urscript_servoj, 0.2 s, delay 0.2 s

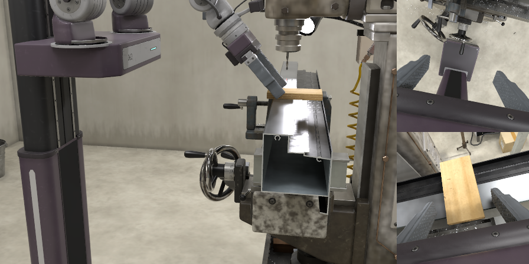R joints 2 33 125 -5 -19 3, 539 -201 1126, 65 0 -76, 0 -100 0, 95. L joints -30 10 101 0 69 30, 344 23 1278, 0 0 -100, 0 -100 0, 110. Torso joints 855. Camera 581 -1287 1326, -20 94 -27, 98 20 -1
servoj([0.0422, 0.5701, 2.1860, -0.0859, -0.3267, 0.0541]) # right
rq_move(35) # right
servoj([-0.5257, 0.1660, 1.7692, 0.0000, 1.2075, 0.5248]) # left
rq_move(0) # left
set_torso([0.855])

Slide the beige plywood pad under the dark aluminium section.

servoj([0.0430, 0.5688, 2.1862, -0.0894, -0.3242, 0.0570]) # right
rq_move(125) # right
